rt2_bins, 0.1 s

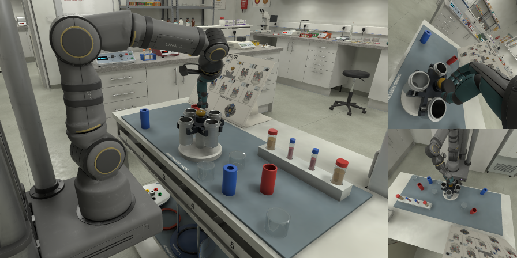R 401 42 192, 1 0 -100, 49 87 0, 29, tips 13 18 104, 18 61 105, 3 60 105. Base. Camera -66 -589 462, 51 75 -42, 83 -56 1

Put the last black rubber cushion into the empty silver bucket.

0 118 132 122 128 128 132 209 128 128 128 128 128 128 128 128 128 128 128 128
